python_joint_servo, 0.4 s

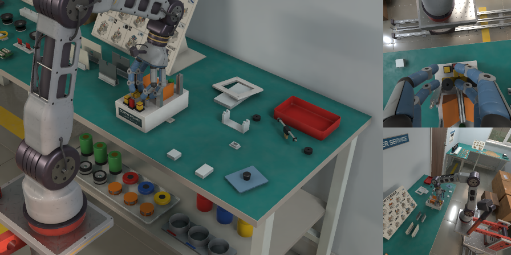R joints 1 9 109 2 84 -86, 678 6 122, -37 4 -93, 9 100 1, 30, tips 18 -23 147, 18 23 146, -18 23 147, -18 -24 147. Torso joints 156. Base. Camera -389 -1053 1100, 62 51 -59, 64 -76 2
arm.servo_j([0.010, 0.156, 1.909, 0.037, 1.457, -1.499])
arm.gripper.move(0.030)
arm.move_thumb(0.018, -0.023, 0.147)
arm.move_index(0.018, 0.023, 0.146)
arm.move_middle(-0.018, 0.023, 0.147)
arm.move_ring(-0.018, -0.024, 0.147)
torso.move(0.156)
base.move(0.000, 0.000, 0.000)

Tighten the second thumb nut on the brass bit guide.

arm.servo_j([0.006, 0.156, 1.909, 0.035, 1.458, -1.494])
arm.gripper.move(0.023)
arm.move_thumb(0.018, -0.018, 0.147)
arm.move_index(0.018, 0.019, 0.146)
arm.move_middle(-0.018, 0.018, 0.147)
arm.move_ring(-0.018, -0.018, 0.147)
